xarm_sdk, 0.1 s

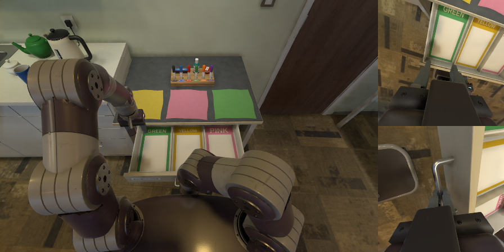R 279 -1 718, 37 0 -93, 93 2 37, 12. L 441 227 987, 7 1 -100, 10 -100 0, 50. Base. Head 0 54. Camera 16 0 1616, 58 0 -81, 0 -100 0
right.set_servo_cartesian([278.7, -1.2, 718.1, 158.1, 0.2, 91.2])
right.set_gripper_position(108)
left.set_servo_cartesian([440.9, 226.8, 987.1, -179.9, -4.2, 5.6])
left.set_gripper_position(454)
base.move(0.0, 0.0, 0.0)
head.move(0.0, 54.4)

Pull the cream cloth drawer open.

right.set_servo_cartesian([277.7, 0.3, 717.5, 158.3, 0.0, 91.2])
right.set_gripper_position(1)
left.set_servo_cartesian([440.9, 227.0, 987.1, -179.9, -4.2, 5.6])
base.move(-11.8, 0.0, 0.0)
